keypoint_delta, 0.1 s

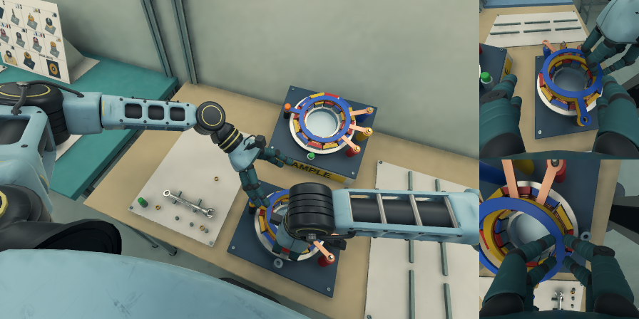R 115 547 138, 3 100 6, -39 7 -92, 7, tips 18 -11 131, 19 12 131, -19 12 131, -19 -11 131. L 84 499 265, 71 57 -42, -51 0 -86, 112, tips 18 66 131, 19 -66 131, -19 -66 131, -19 66 131. Base. Camera 1529, 0 83 55, 100 0 0

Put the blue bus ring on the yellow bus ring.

R500502500497499494502499507t500517493i500473485m500473485r500527484 L500500500500500500500500500i500500500m500500500r500500500 B500500500
